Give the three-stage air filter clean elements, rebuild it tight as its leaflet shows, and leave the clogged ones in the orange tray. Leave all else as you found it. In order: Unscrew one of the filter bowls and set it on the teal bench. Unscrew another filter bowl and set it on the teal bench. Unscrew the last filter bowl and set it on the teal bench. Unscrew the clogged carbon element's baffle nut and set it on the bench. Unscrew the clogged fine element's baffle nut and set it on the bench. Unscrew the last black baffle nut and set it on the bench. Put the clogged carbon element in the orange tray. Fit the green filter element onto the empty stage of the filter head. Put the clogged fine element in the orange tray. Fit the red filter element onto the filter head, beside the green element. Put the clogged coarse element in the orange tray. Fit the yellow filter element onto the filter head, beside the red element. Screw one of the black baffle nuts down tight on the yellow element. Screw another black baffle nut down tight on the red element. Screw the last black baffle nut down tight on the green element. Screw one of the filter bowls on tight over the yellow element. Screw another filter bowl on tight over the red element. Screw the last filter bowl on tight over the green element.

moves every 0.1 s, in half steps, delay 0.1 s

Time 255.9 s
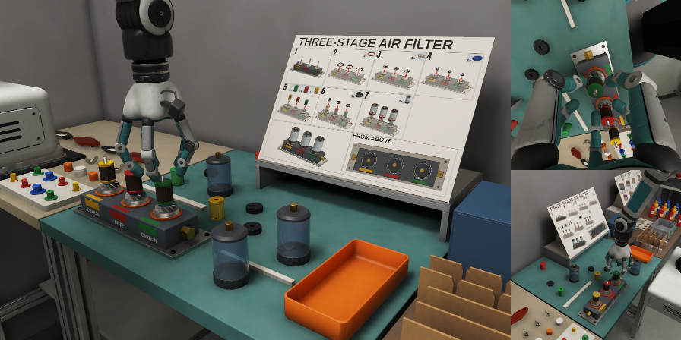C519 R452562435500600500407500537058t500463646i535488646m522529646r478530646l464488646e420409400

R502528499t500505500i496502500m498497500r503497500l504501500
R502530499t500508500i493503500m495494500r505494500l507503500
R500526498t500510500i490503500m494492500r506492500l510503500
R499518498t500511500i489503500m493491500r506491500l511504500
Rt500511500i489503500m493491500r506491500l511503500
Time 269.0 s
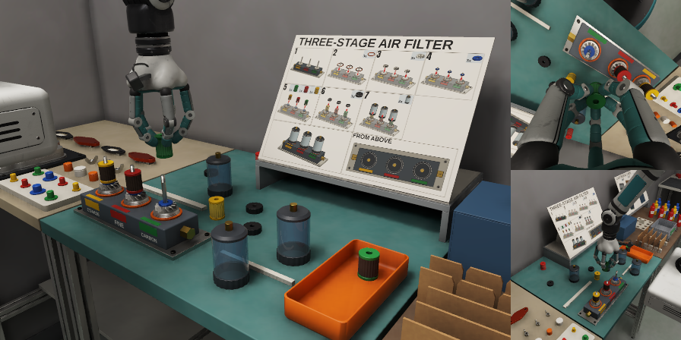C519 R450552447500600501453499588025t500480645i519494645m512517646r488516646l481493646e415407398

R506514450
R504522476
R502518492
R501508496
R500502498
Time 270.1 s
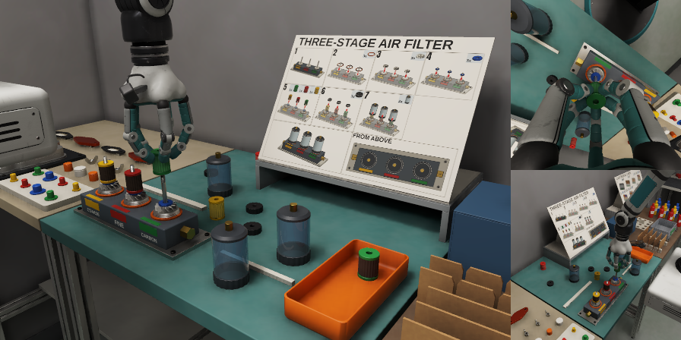C519 R452556435500600500453500588025t500480645i519493646m512516646r488517646l481494646e416407395

R500508498
hold
R500502498m491488492l514504492
hold
hold
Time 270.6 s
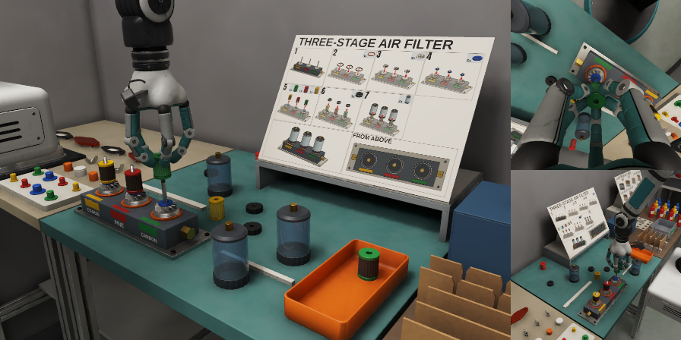C519 R452558435500600500453500588025t500480645i519493646m513516646r489517646l481494646e417408396

hold
R499512498
R499528498
R500540498
R500542498
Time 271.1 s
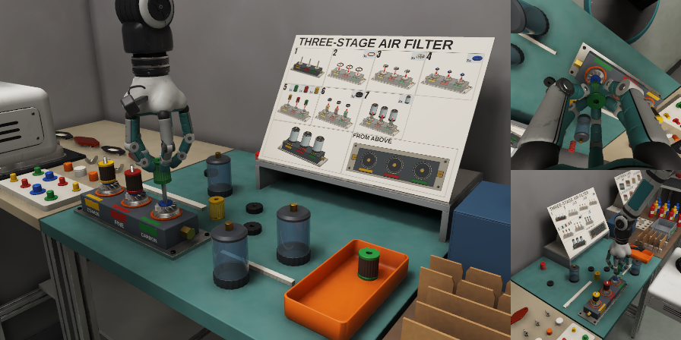C519 R452561435500600500453500588025t500480645i519493646m512516646r489517646l481494646e419409399

R500534498
R500524498
R501516496i486505492r508488492
R501508496
R499502498
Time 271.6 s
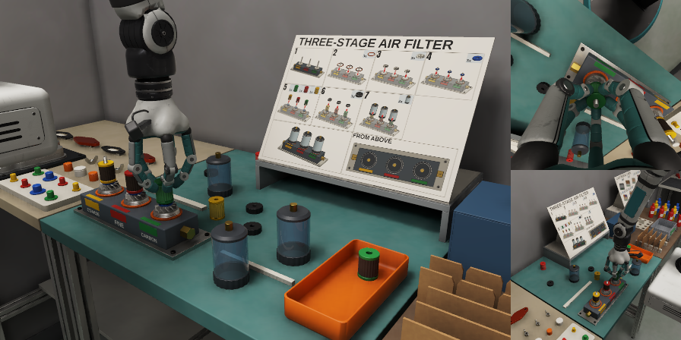C519 R452570435500600500453500588025t500480645i519493646m512516646r488517646l481494646e426413406

hold
hold
hold
R500500498500502500500t500505498i493502497m496494497r504494497l507502497
R500500498500504500500t500501500i499500500m500499500r500499500l501500500
R500500498500506500500t500499500i501500500m500501500r500501500l499500500
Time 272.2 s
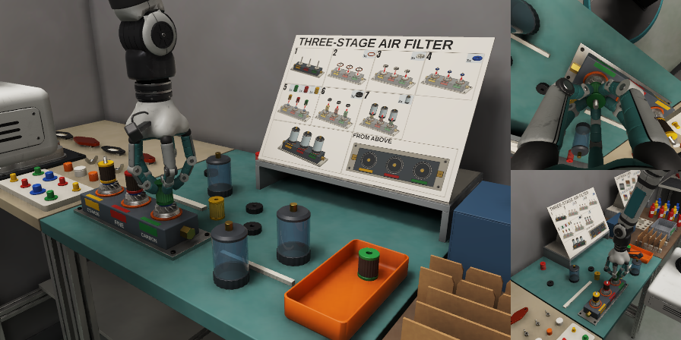C519 R452570435500600500454500589025t500480645i519494646m512517646r488516646l481494646e426413406

R500500498500506500500m500501500
Rt500499499i501500499m500501499r500500499l499500499
Rm501501500r499501500
Rt500497500i503499500m502502500r498503500l497499500
Rt500497500i503499500m502502500r497503500
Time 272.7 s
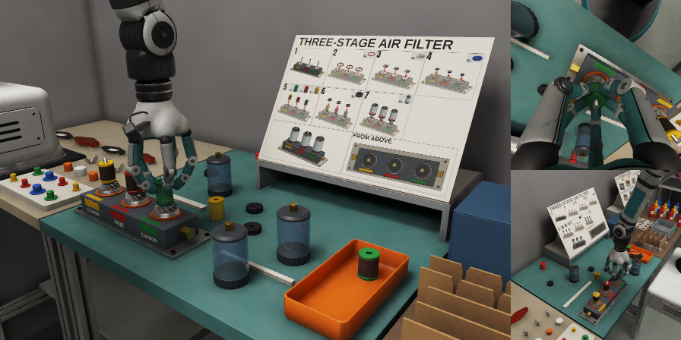C519 R452570435500600500457500590029t500478645i521493646m513518646r487518646l479493645e426413406

R499494498r498502500
R499478496t500495501i505498501m503504501r497504501l495498501
R498458500t500491501i508497501m505507501r495507501l491497501
R486440509t500489501i510497501m506509501r494509501l489497501
R470438524
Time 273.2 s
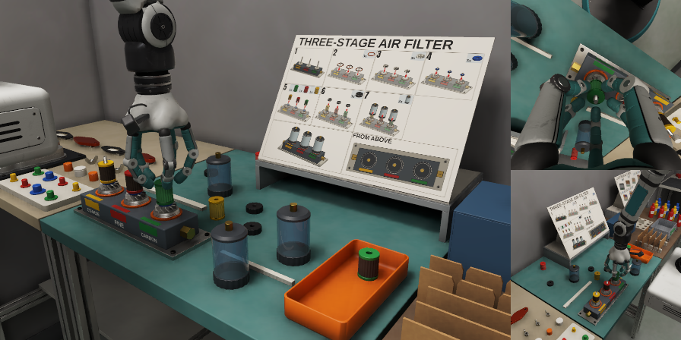C519 R452565435500600500457500590042t500471646i527491646m517523646r483523646l473491646e422411402

R444462546
R425492564
R435520554
R461534534
R482524514
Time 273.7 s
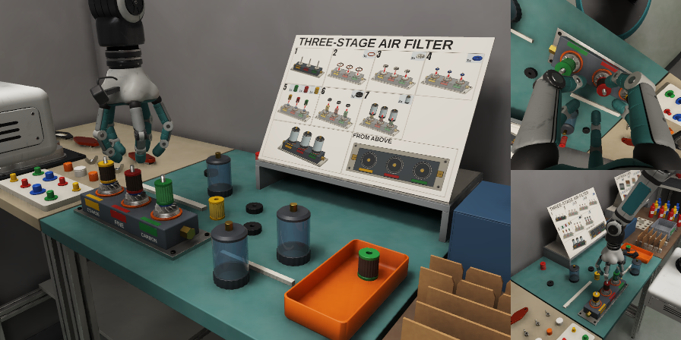C519 R437559447501600499457501590058t500463646i535489647m521530647r478530647l465489647e412408402

hold
hold
R501498496502500500500
hold
R500502498t500502500i498501500m499498500r501498500l503501500
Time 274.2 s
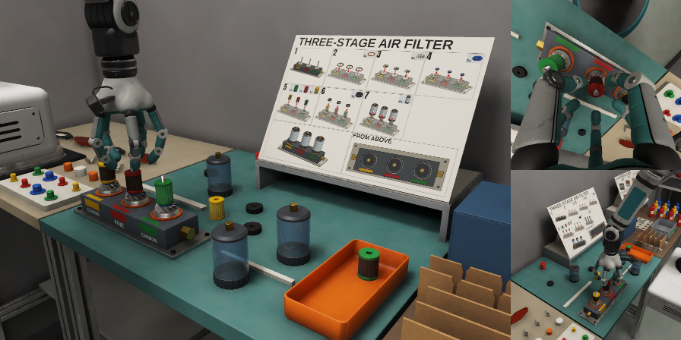C519 R434562449500600500457500590058t500463647i535489647m521530647r478530647l465489647e413410406

R500514498t500505500i494502500m497495500r503495500l506502500
R500526498t500508500i491503500m495492500r505492500l509503500
R500532498t500510500i490503500m493491500r507491500l510503500
R500528498t500511500i489503499m493491499r507491499l511503499
R500516498t500511500i489503499m493491499r507491499
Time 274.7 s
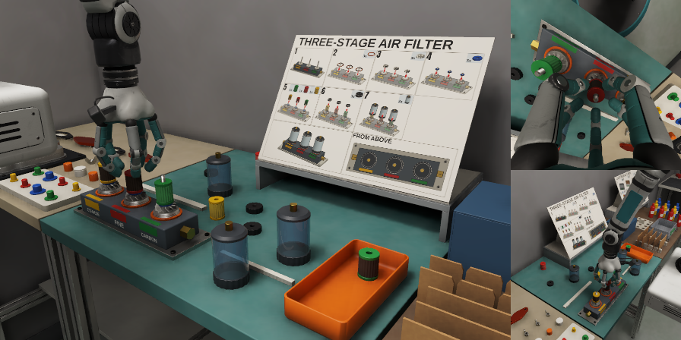C519 R434567450500600500457500590042t500471647i527491647m517523647r483523647l473492647e416412411

R501506496t500505500i495502500m496495500r503495500l506502500
Rt500501500i500501500m500499500r501498500l502501500
Rt500504498i494502497m496495497r504495497l506502497
Rt500509495i487504493m492489493r508489493l512504493
Rt500512493i483505490m489485490r510486490l516505490
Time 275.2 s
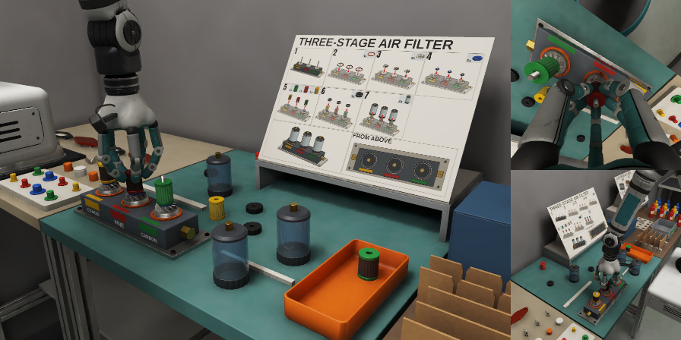C519 R434569450500600500457500590027t500479647i520494647m513517647r488517647l480494647e417413413

R500500498t500508496i489503494m493490494r507491494l511503494
Rl510503495
R500486498
R501466496
R501444496
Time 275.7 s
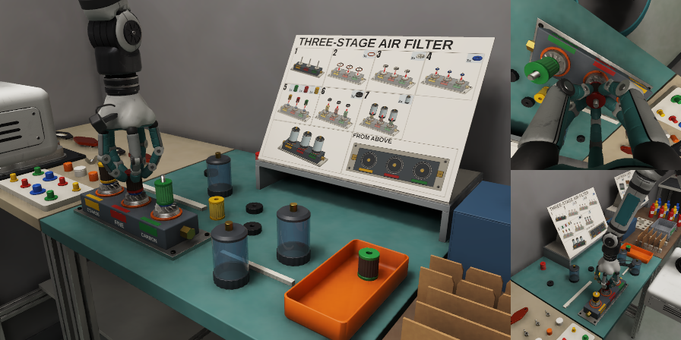C519 R434569450500600500457500590025t500480646i519494646m512516646r488516646l481493646e416413412

R501430496i488504494m493490493r507491494l511504494
R508430492t500509496m492489493r508490494l512504494
R523442483t500510495i486504493m491488492r509489493l513505493
R545460468500498500500t500511494i484505491m490487491r509487491l515505491
R572476449
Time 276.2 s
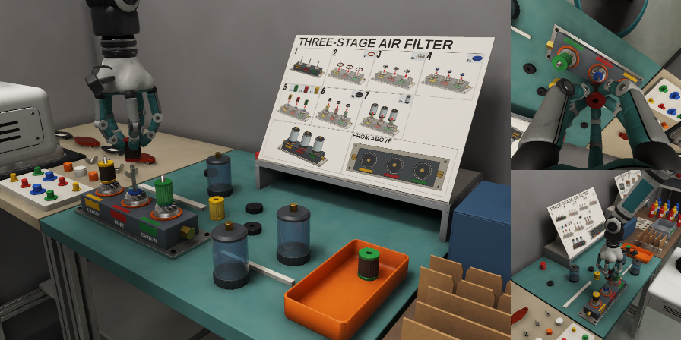C519 R437552448500600500457500590025t500480646i519494646m512516646r488516646l481494646e409406396

R592490436498498500500l515505492
R599502429498496500500r510488492
R602512428
R602516428500498498500
R601518430499496498500
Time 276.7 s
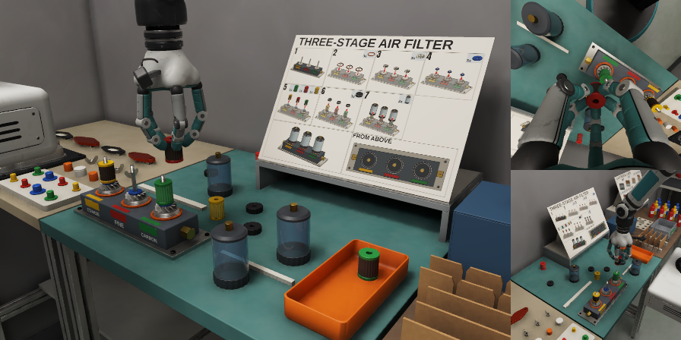C519 R461550432499600500454499589024t500480646i519494646m512516646r488516646l481494646e416406391

R599520429
R599520429499498498500
R602520428499498498500
R602520428499496498500
R599522429
